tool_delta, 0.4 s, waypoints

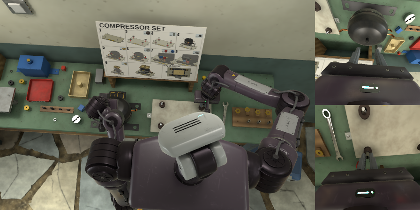R 224 1273 435, -1 100 0, -100 -1 6, 11. L -210 1128 393, 3 91 41, -100 0 6, 44. Base. Camera 1339, 0 95 32, 100 0 0

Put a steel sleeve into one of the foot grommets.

R501500504501500500498 L500500500 B500500500
